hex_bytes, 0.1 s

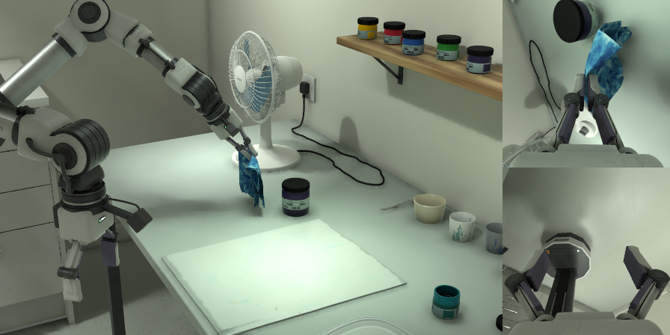R -251 567 953, 0 100 -1, -33 -1 -94, 96. L -14 652 1724, 57 81 15, -78 59 -22, 3. Camera 806, -1 37 93, 100 2 0

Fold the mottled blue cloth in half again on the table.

8008008008008008000007F887D823800800800F2A
